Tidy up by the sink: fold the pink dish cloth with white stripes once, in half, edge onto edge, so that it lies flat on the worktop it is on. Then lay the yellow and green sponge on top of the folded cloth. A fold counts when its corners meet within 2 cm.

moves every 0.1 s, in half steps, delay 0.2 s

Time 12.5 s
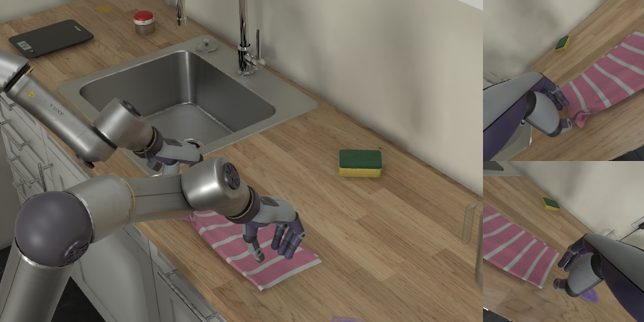C535 R503734508500600500581500559024t516531637i524572637m506572638r486572634 L461744567500600500419500441025t516469636i524428638m506427637r486427634

L500524500
L500516500
L500508500
hold
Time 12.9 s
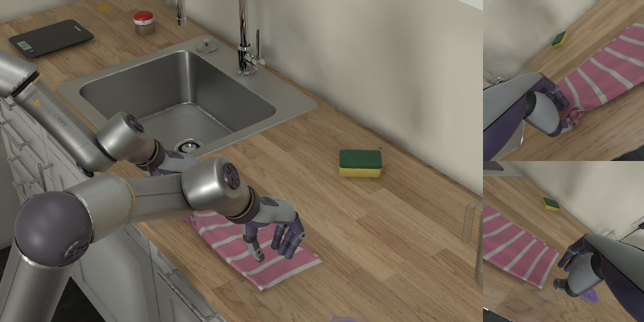C535 R503734508500600500581500559024t516531637i524572637m505572638r486572634 L462752566500600500419500441025t516469636i524428638m505427637r486427634

hold
Lt500498500i500502500m500502500r500502500
Lt500496500i500504500m500504500r500505500
Li500504500
Lt500497500i500505500m500504500r500505500
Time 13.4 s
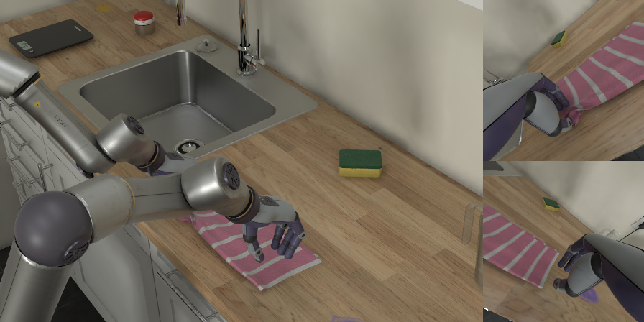C535 R503734508500600500581500559024t516531637i524572637m505572638r486572634 L462752566500600500419500441023t516468636i524429638m506428637r486428634

Lt500497500i500505500m500504500r500505500
Lt500497500i500505500m500504500r500505500
Lt500497500i500505500m500504500r500505500
Lt500497500i500505500m500504500r500505500
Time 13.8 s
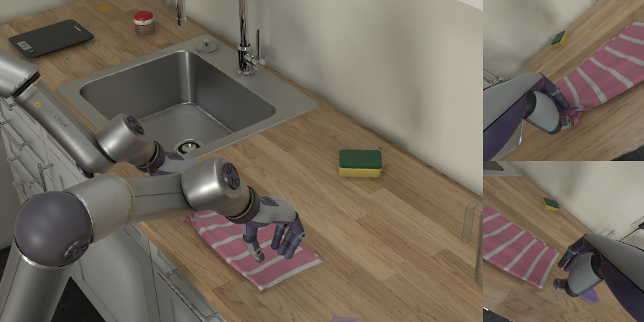C535 R503734508500600500581500559024t516531637i524572637m506572638r486572634 L462752566500600500419500441013t516464636i524435638m505434637r487435634

Lt500496500i500505500m500504500r500505500
Li500505500m500504500r500505500
Lt500496500i500505500m500504500r500505500
Lt500496500i500505499m500504500r500505500
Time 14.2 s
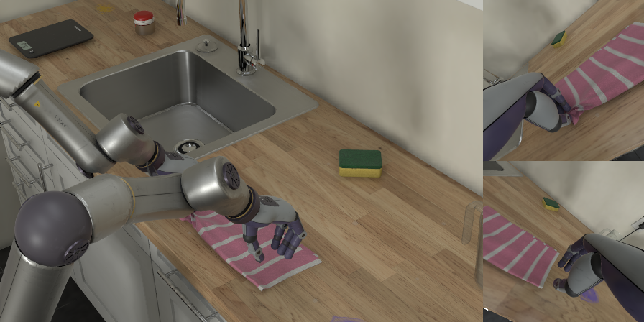C535 R503734508500600500581500559024t516531637i524572637m505572638r486572634 L462752566500600500419500441005t517461637i523440638m506438637r487440634

Lt500496500i500505499m500504500r500504500
Lt500495500m500504501
Lt500494500m500504501
Lt500493499m500504500
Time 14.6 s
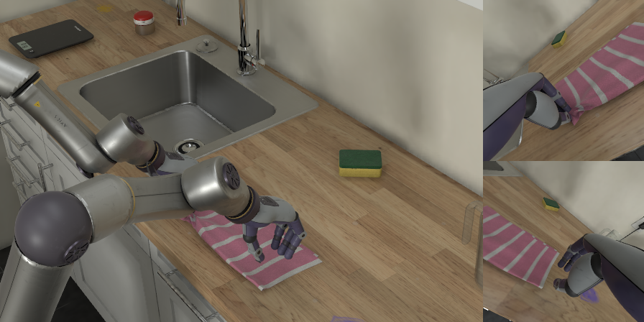C535 R503734508500600500581500559024t516531637i524572637m505572638r486572634 L462752566500600500419500441000t516458637i523444639m505444638r488446634

Li500505498m500502499
Lt501488496i499509497m500503498
Lt502484495i499511496m500504498
Li499512496m500504498
Lt502484494
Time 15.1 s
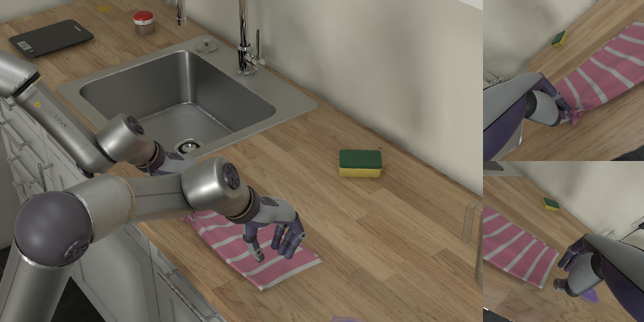C535 R503734508500600500581500559024t516531637i524572637m505572638r486572634 L462752566500600500419500441000t516457638i523443639m505447638r488447634

hold
hold
L500494498
L498486498
L498478496
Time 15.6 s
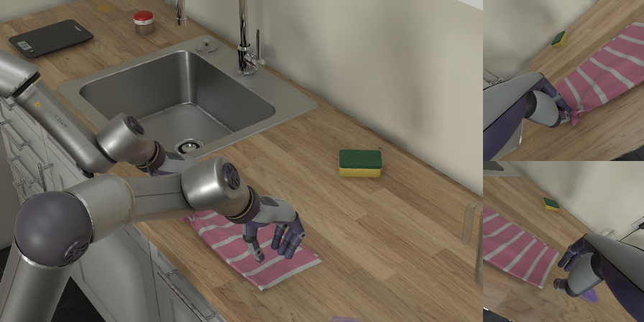C535 R503734508500600500581500559024t516531637i524572637m506572638r486572634 L462752566500600500419500441000t516457638i523445638m505448637r488447634

L497472494
L497468494
L495468495
L495476495
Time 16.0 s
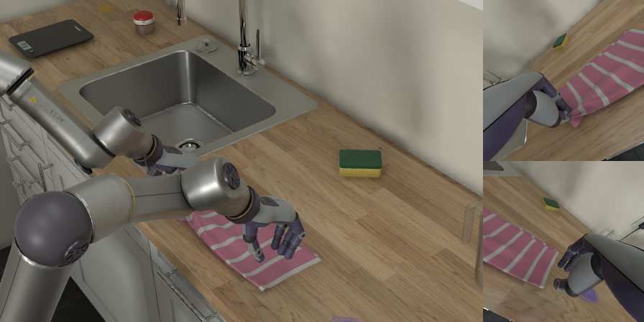C535 R503734508500600500581500559024t516531637i524572637m506572638r486572634 L461747565500600500419500441000t516457638i523445638m506448637r488447634

L498484496
L500490498
hold
hold
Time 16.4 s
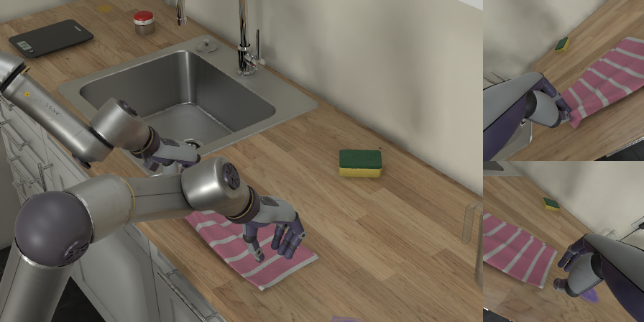C535 R503734508500600500581500559024t516531637i524572637m505572638r486572634 L460742564500600500419500441000t515457638i523445638m505448637r488447634

hold
L496504499
L489508495
L485512492500502500500
L483518492
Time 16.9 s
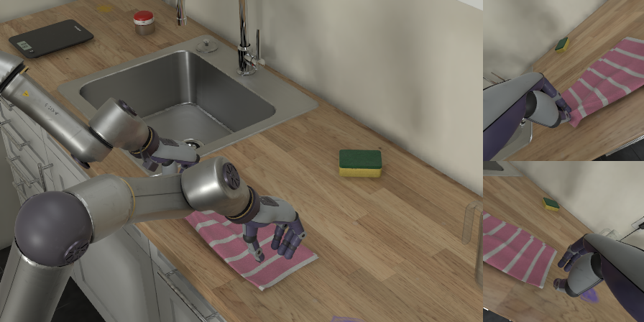C535 R503734508500600500581500559024t516531637i524572637m505572638r486572634 L460743564500600500419500441000t515457638i523445638m505448637r488447634

L483524492
L485526492
L485526494
L487526496
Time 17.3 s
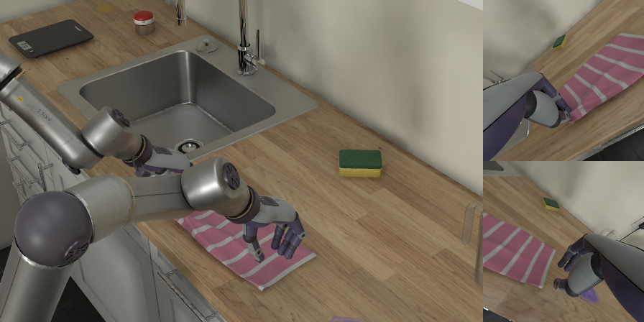C535 R503734508500600500581500559024t516531637i524572637m506572638r486572634 L457746562500600500419500442000t515457638i523445638m505448637r488447634

L489520495
L493514495
L496508499
hold
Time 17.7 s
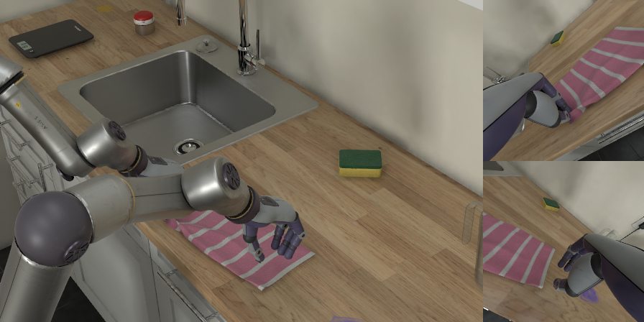C535 R503734508500600500581500559024t516531637i524572637m505572638r486572634 L454752561500600500419500442000t515457638i523445638m505448637r488447634

L500500500
hold
hold
hold
L498500498t502486496i499508497m500500499r500499500
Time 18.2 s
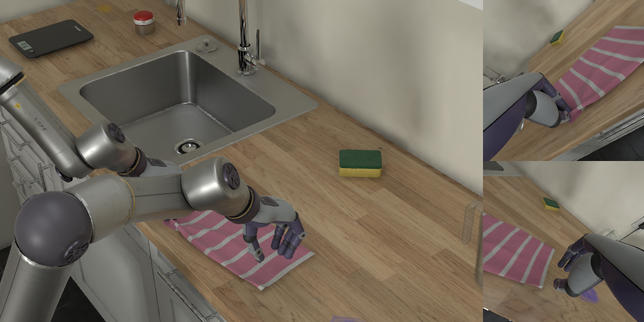C535 R503734508500600500581500559024t516531637i524572637m505572638r486572634 L453752561500600500419500442000t515457638i523445638m506448637r488447634

Lt502497498i500497500m500492500r499492501
L496500499t501508499i501488501m500486501r499484501
L496500497t501513500i501485500m500483501r498480501
L496500497t501514500i501485500m500489500r499487500
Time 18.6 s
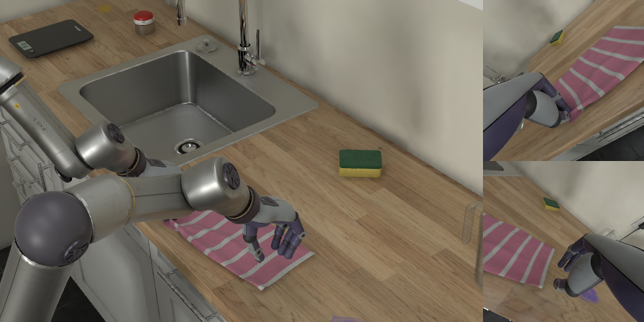C535 R503734508500600500581500559024t516531637i524572637m506572638r486572634 L453752560500600500419500442000t515457637i523443639m506444637r488442634

L496500497t500507500i501491499m500492500r499494499
Li500497499r500499499
L496500497
L496500497
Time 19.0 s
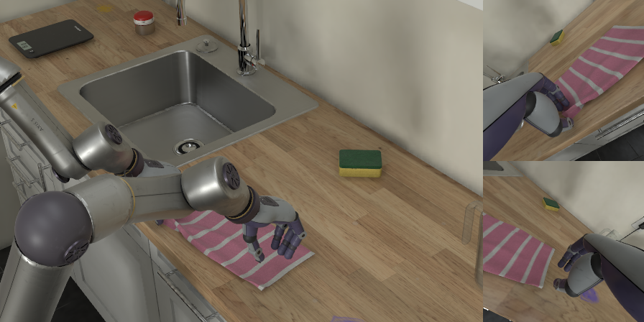C535 R503734508500600500581500559024t516531637i524572637m505572638r486572634 L452752560500600500419500442026t517470637i524427639m506428638r486426634

L496498497
L498490498
L498482498
L498470498
